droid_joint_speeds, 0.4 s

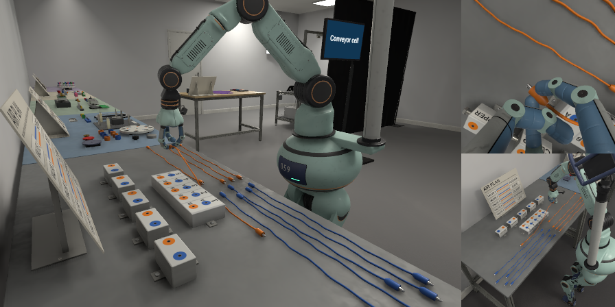R joints 21 32 98 -10 41 -106, 467 -229 109, -1 -16 -99, -3 99 -16, 18, tips 0 28 102, 11 -2 142, -11 -3 142. Torso joints 286. Base. Camera 826 714 390, -53 -79 -30, -83 55 1

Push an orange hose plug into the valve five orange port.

[0.27, 0.60, -1.13, 1.43, 1.48, -0.98, 0.89, 0.000, 0.000, 0.000, 0.000, 0.000, 0.000, 0.000, 0.000, 0.000, 0.000, 0.000, 0.000, 0.000]
